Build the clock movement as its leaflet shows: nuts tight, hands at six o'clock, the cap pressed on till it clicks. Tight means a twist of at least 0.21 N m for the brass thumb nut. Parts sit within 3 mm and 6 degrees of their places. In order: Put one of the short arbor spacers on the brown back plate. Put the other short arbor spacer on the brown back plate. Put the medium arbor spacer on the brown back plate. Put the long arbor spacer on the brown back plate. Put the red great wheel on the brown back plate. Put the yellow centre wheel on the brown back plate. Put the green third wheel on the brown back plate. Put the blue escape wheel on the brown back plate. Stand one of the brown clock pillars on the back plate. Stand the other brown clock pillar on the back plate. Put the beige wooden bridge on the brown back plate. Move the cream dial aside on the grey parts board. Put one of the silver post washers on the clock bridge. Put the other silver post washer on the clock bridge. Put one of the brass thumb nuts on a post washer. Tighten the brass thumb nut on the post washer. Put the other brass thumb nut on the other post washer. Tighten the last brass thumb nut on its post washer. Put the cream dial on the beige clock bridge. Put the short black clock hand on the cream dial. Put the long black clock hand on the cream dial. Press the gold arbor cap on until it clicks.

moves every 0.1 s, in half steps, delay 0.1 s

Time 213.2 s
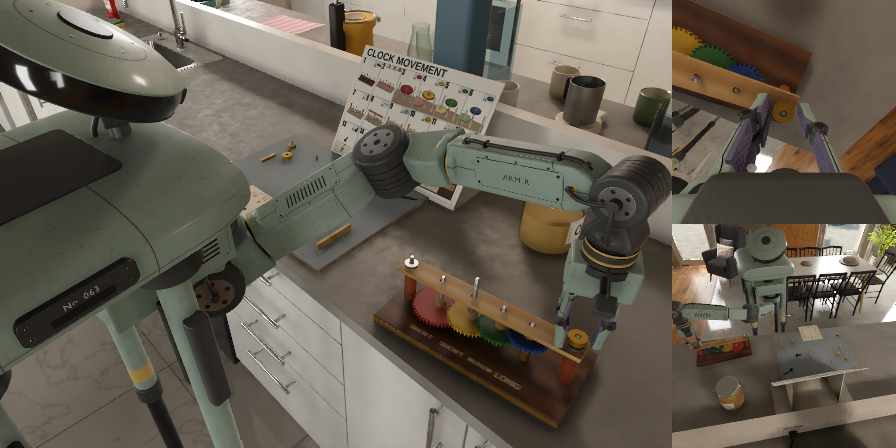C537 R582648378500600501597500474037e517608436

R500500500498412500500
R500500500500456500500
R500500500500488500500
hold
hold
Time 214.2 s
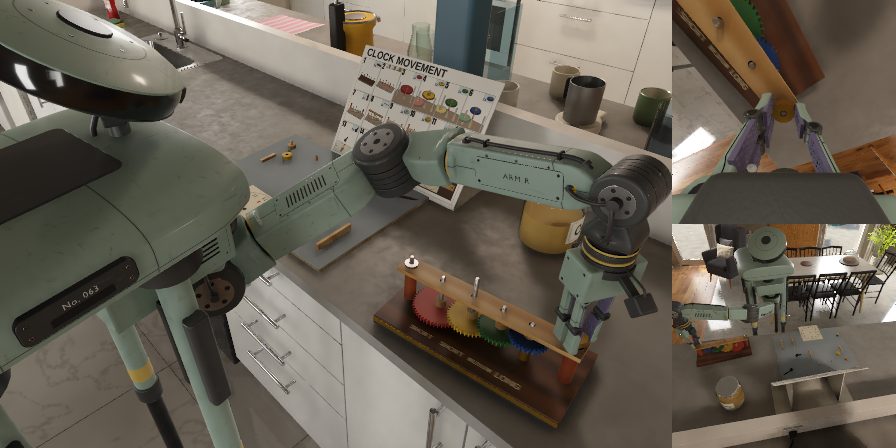C537 R582648378500600500597500524026e517608437

hold
R502500500500524500500
R502500500500570500500
R502500500500602500500e506514500
R500500500500614500500
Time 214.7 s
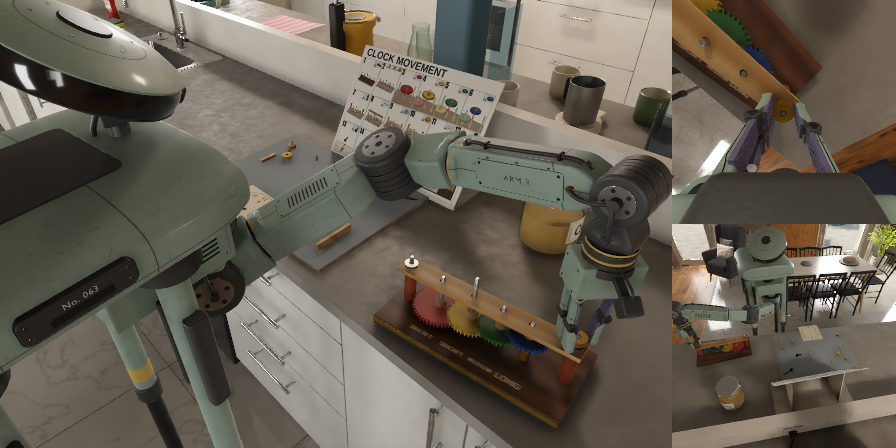C537 R582648377500600500600500491026e518609437

R500500500500614500500e506514502
R500500500500618500500
R500500500500616500500e504512502
R500498500500616500500
R500500502500616500500
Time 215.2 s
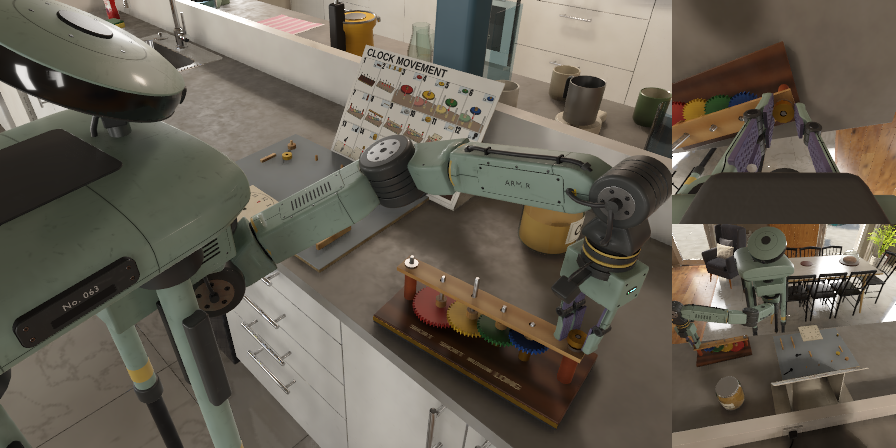C537 R582648377500600500542500409026e519613437

R498500502500616500500e504512504
R498500502500614500500
R498500502500614500500e504510500
R498500502500616500500
R498500502500614500500e504508500
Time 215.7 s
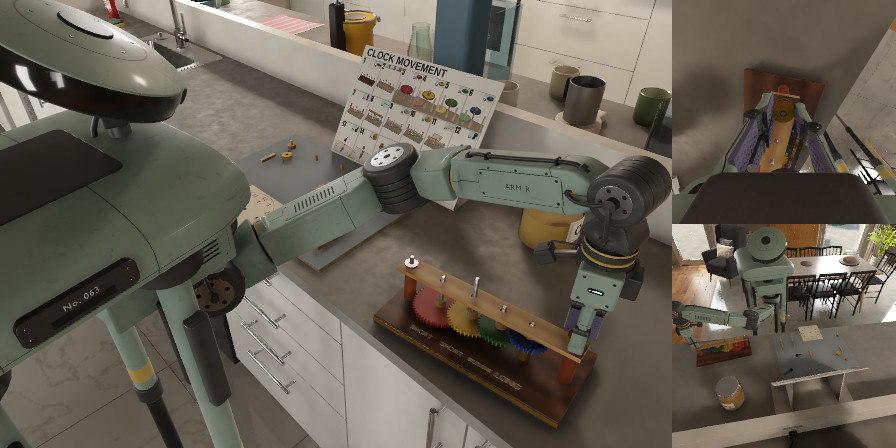C537 R581648377501600500441500419026e521617437

R498500504502616500500
R500500504502614500500
R500500502500612500500e504508498
R500500502500614500500
R500500500500616500500e498496500
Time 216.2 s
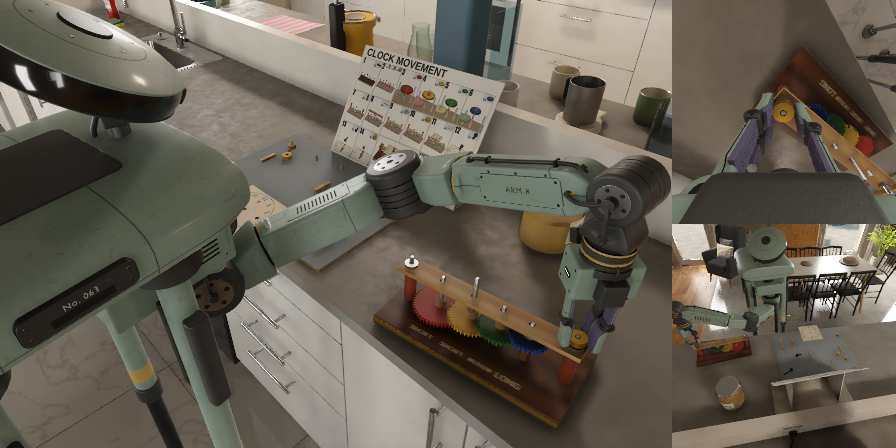C537 R581648377500600499401500512026e522620437

R502500500502616500500e494484498
R502500500500614500500
R502500500500614500500e502504498
R502500500500614500500
R502500500500616498500e502508500
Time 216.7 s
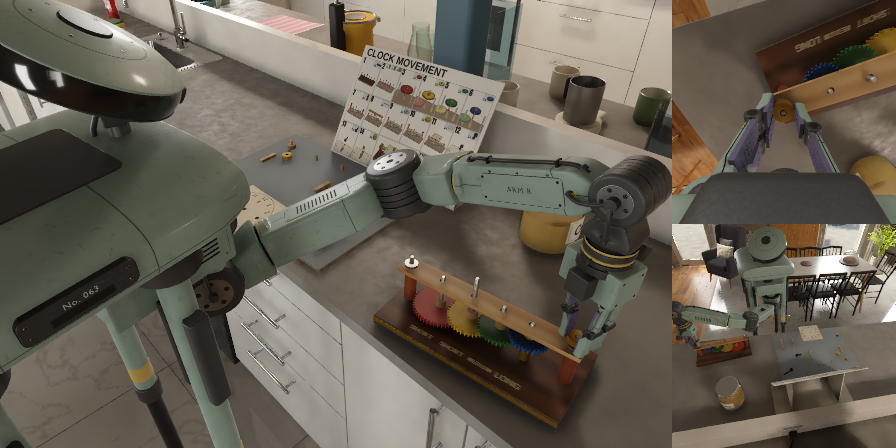C537 R581648377499600500462500593026e522619437

R502500500500614500500
R502500500500616500500e502506498
R500502500500590500500
R500502498498544500500
hold
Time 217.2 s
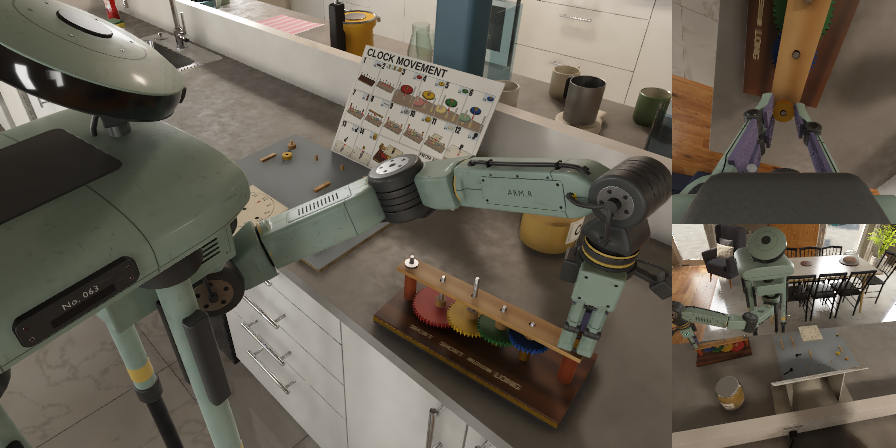C537 R582648377500600500551500586026e523621436

hold
R500500500500500500514
R500500500500500500511
hold
hold
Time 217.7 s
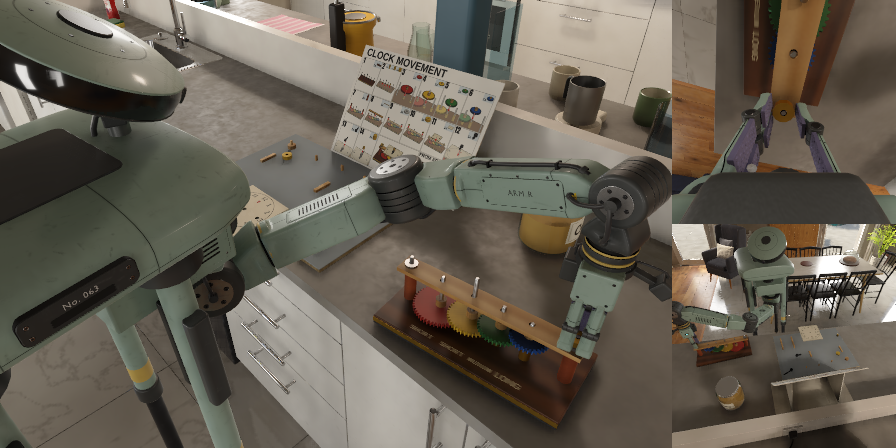C537 R582648377500600500552500585033e523622436

R500500500500492500500
R500500498500454500500e492482504
R500500498500412500500e488470504
R500498502500390500500
R500500502500386500500e492484506
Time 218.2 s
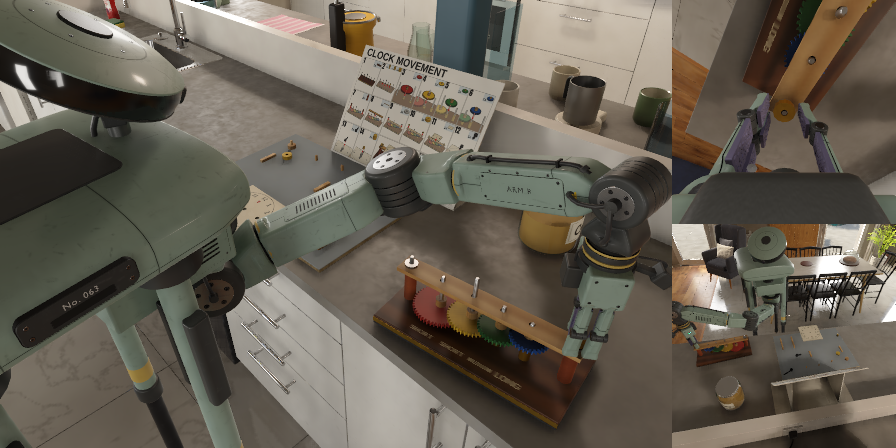C537 R581648377500600500511500599037e521618437

R500500500500388500500
R500498498500386500500e494486500
R500500500500386500500
R500500502500384500500e492484502
R500500500500384500500
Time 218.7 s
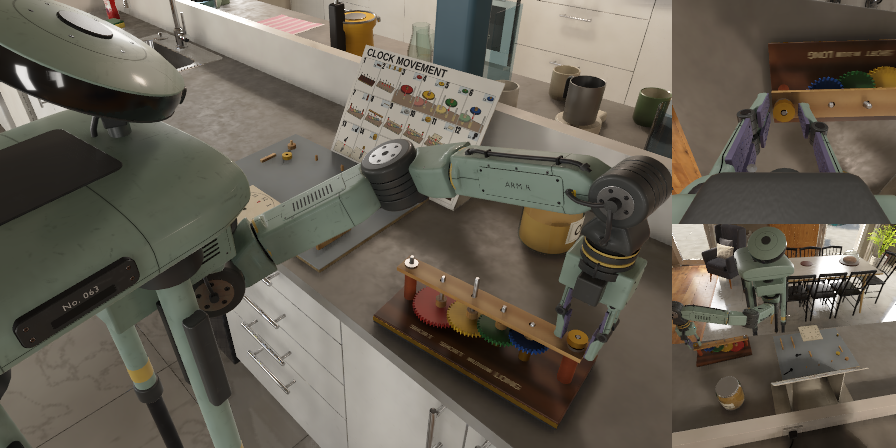C537 R581648377500600500420500560037e520615437

R500500500500384500500
R500500500500386500500
R500500500500386500500
R500500500500388500500e494486500
R500500500500384500500
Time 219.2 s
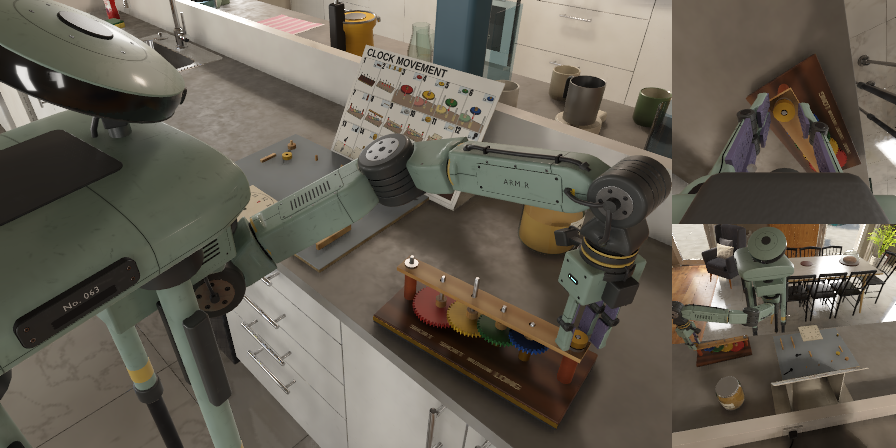C537 R581648377500600500409500460037e519613437

R500498500500388500500e492482498
R500500500500388500500
R502500500500386500500e492482496
R502500500500386500500
R500498500500388500500
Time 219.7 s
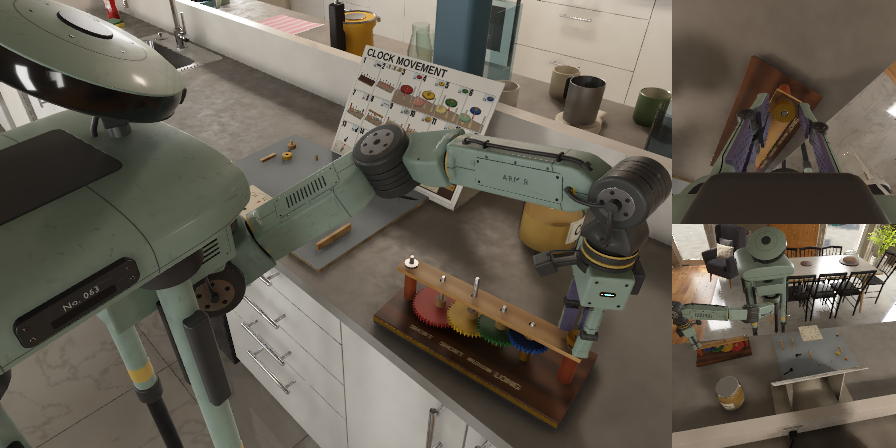C537 R582648377500600500489500401037e517608437

R500500500500386500500e504510502
R500500502500388500500
R500502500500386500500
R500500500500384500500e500502500
R500500500500388500500
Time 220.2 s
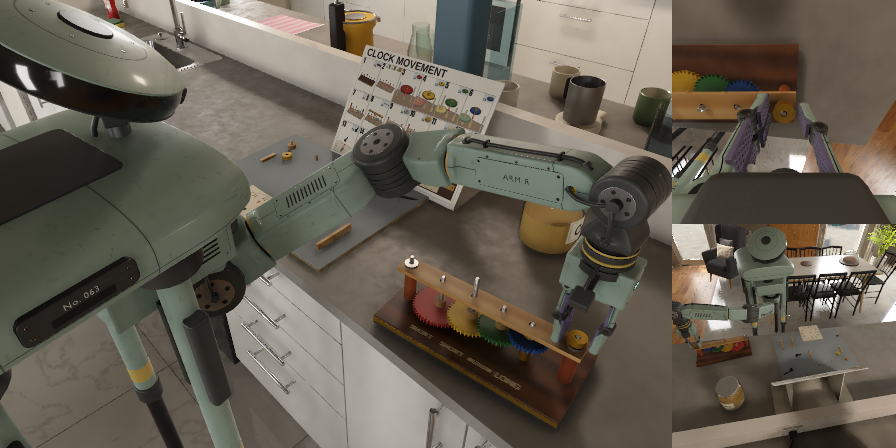C537 R582648377500600500581501442037e517608436

R500500502500388500500
R500500502500394500500e492484500
R500500502500434500500
R500500500500476500500
R500500500
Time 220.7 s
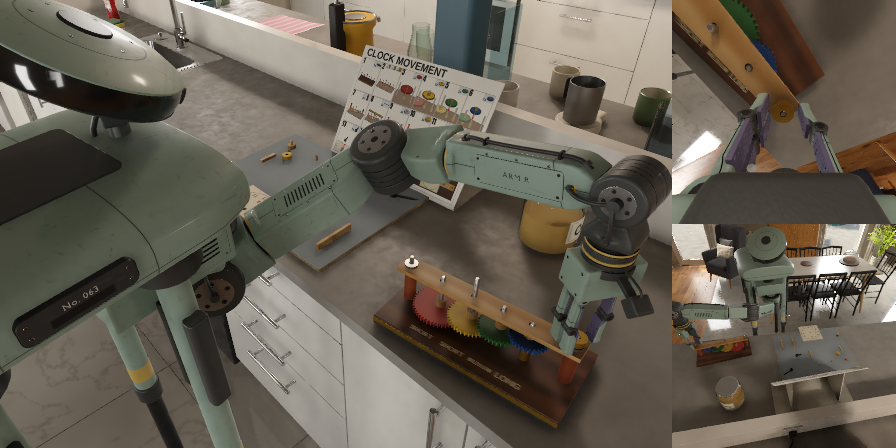C537 R582648378499600500598501519037e516606436

hold
R500498500500500500463
hold
R500500500
hold
hold
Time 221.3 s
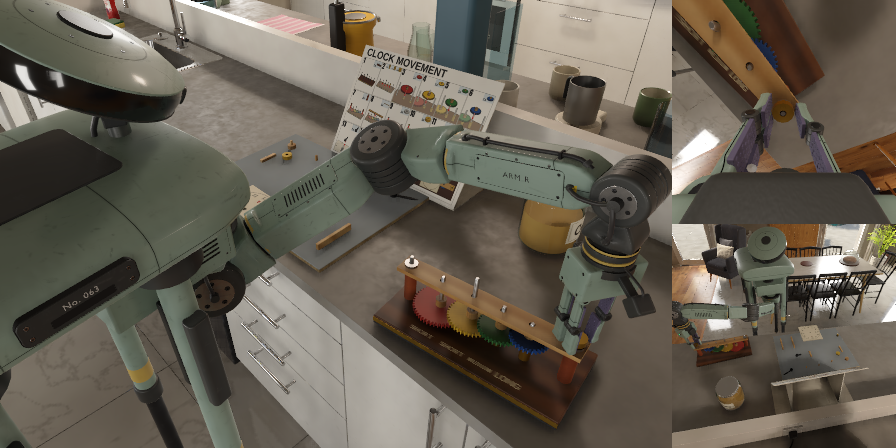C537 R582648378499600500598501520027e516606436

hold
hold
hold
R500500500500508500500
R500502500500548500500
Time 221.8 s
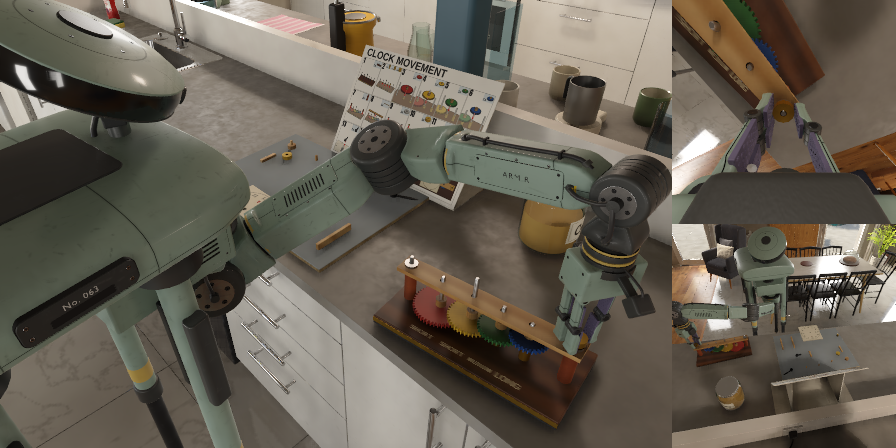C537 R582648378499600500598501520026e516606436

R500502500500588500500e506514502
R500502498500608500500
R500502498500614500500e508516502
R500502498500612500500
R500502498500612500500e506514502
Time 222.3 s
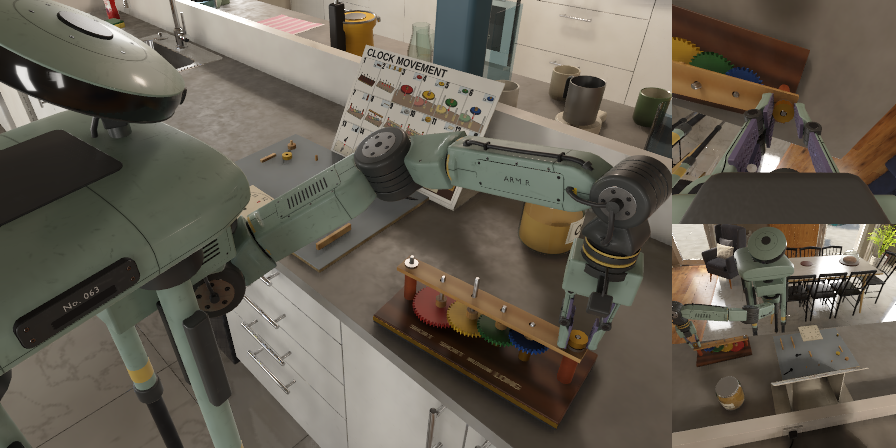C537 R582648377500600500585500447026e518610436

R500502498500616500500
R500502498500616500500e506514502
R500502500500612500500
R500502500500612500500e504512502
R500500500500614500500
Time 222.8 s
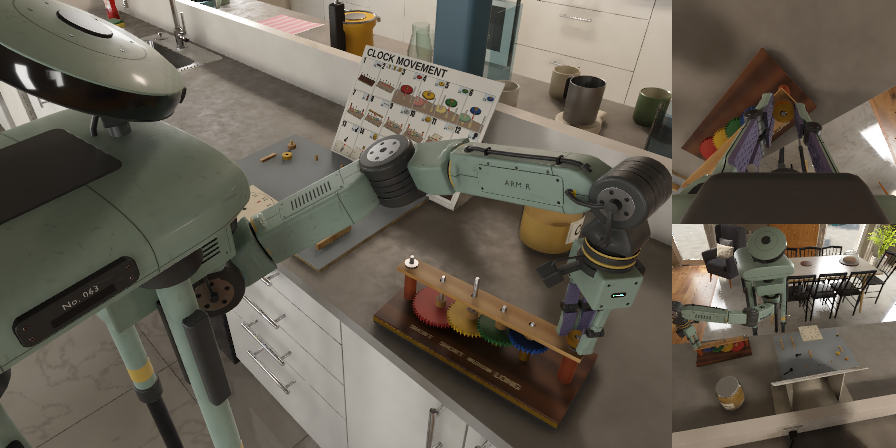C537 R582648377500600500497501400026e519614437

R500500502500608500500
R500500502500592500500e504510502
R500500502500572500500
R500500502500564500500
R502500502500562500500e502504500
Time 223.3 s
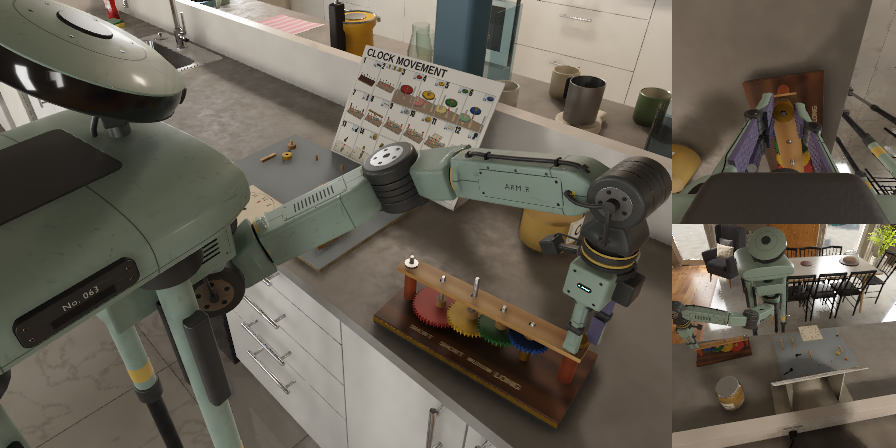C537 R581648377501600500420500440026e521617437

R502500502500564500500
R504500500500560500500
R504500500500548498500
R502500498500532498500
R502500498500524498500
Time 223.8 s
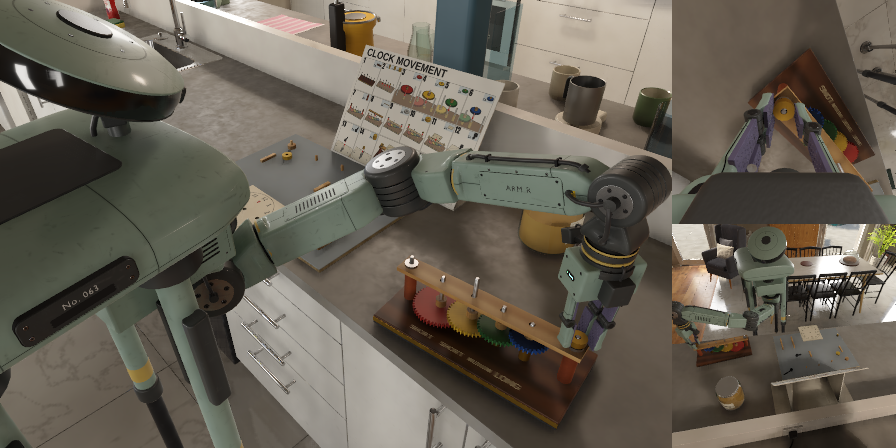C537 R581648378500600500401500487025e521618437

R502500496500522498500e498496500
R502500496500522500500
R502502496498524500500
R500502496498524500500
R500502496500524500500
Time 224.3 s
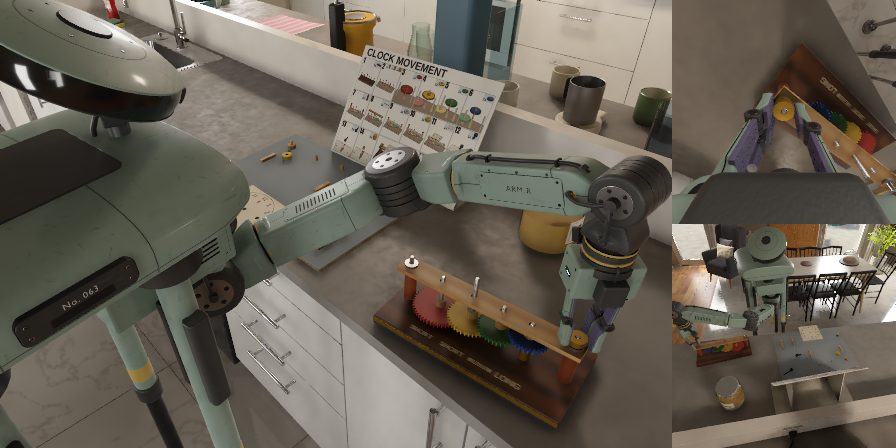C537 R581648378500600500400500506025e521619437

R500500500500498500500
hold
hold
hold
hold
R502500498500524500500
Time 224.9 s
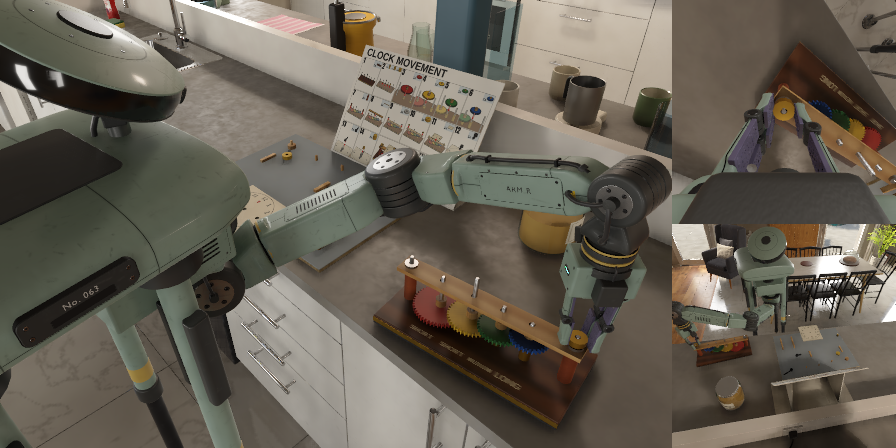C537 R581648378500600500400500509025e521619437

R502500498500548500500
R502500498500562500500e500502498
R500500500500496500500
hold
hold
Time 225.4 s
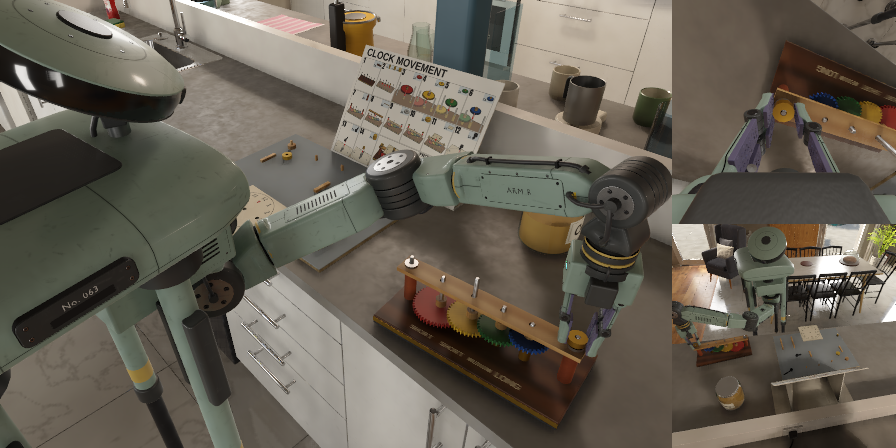C537 R581648377500600500404500529026e522620436

hold
hold
R502500504500520500500
R502500502500546500500
R502500504502560500500e500500498
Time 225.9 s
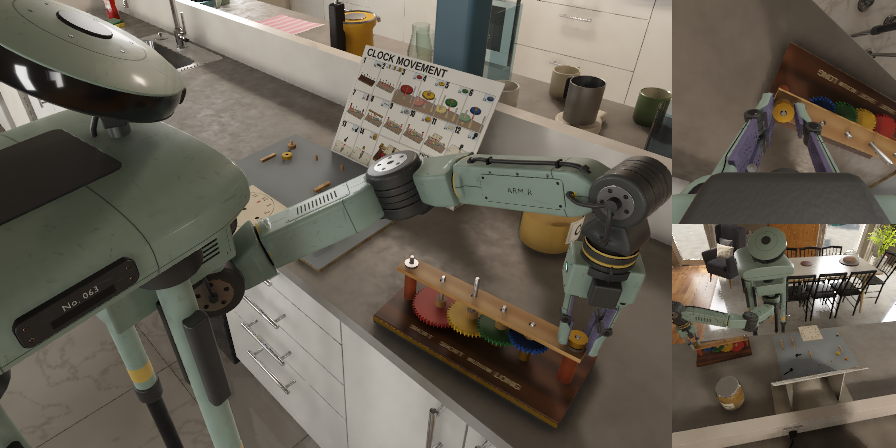C537 R581648377499600500405499532025e522620436

R502500504502558498500e494482504
R502500502500546498500
R502500502500532500500
R502500502500524500500
R500500502500520500500e498496502
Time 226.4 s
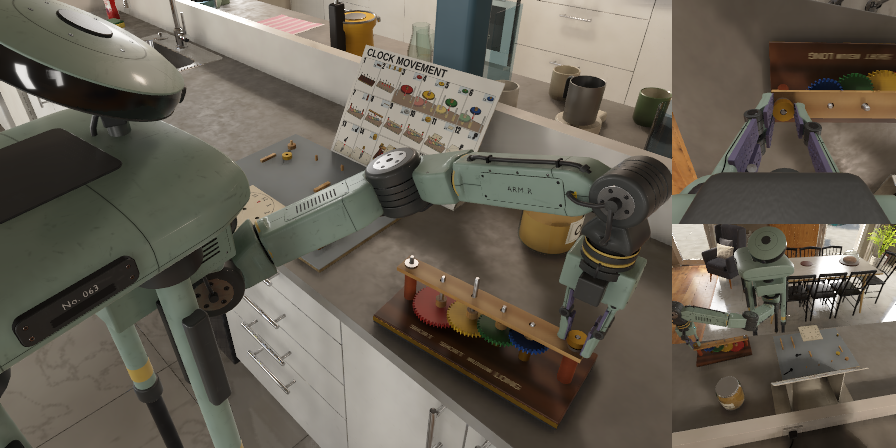C537 R582648378499600500425499567025e522619437

R500500502500522500500
R500500502500524500500
R498500502502538500500
R498500502502550500500
R496500502500546500500
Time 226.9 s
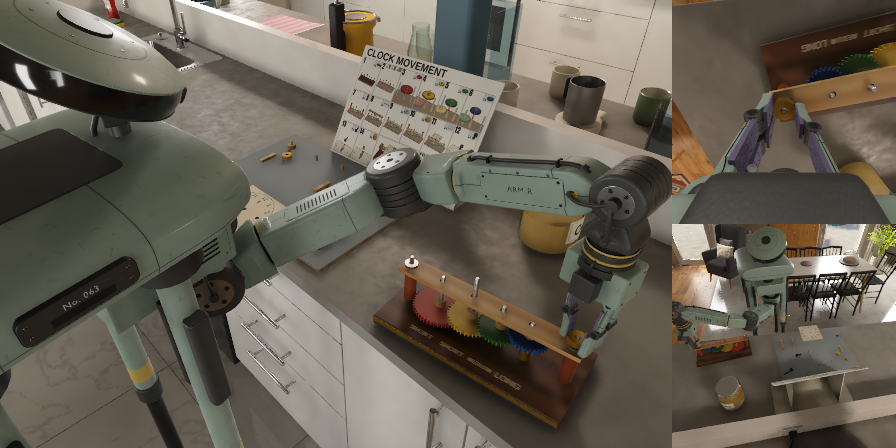C537 R582648378500600500444500583026e522619437

R500500500500494500500
hold
hold
hold
hold
R498500500500524500500
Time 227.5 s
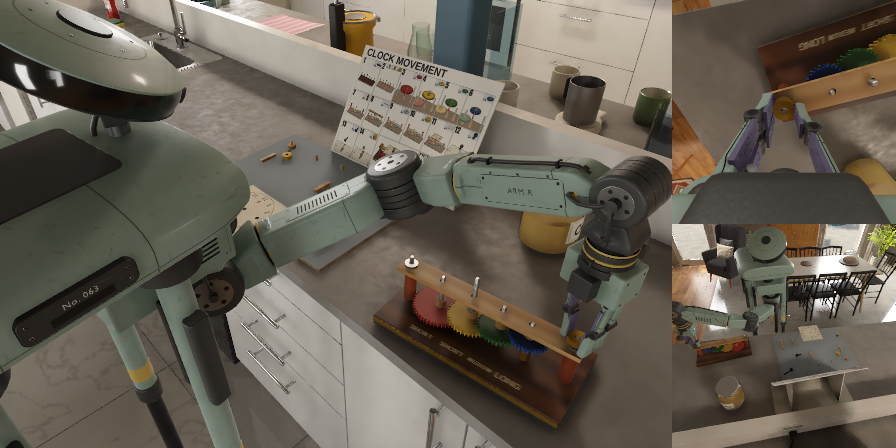C537 R582648378500600500446500584026e522620436

R498500500500548500500e500496500
R498500500500564500500
R498500500500562500500
R502500500500544500500
R502500500500530500500
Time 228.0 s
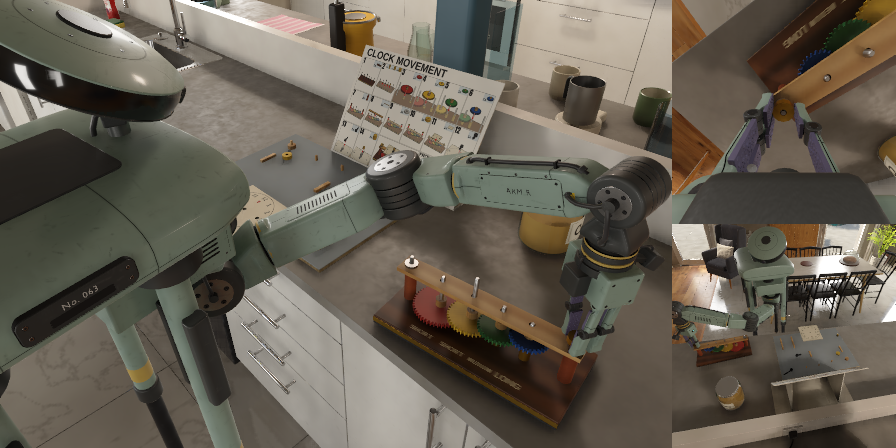C537 R582648377500600500481500598026e522620437

R502500500500524500500
R500500500500522500500e496490502
R500500500500520500500
R500500500500524500500e494484502
R500500500500538500500
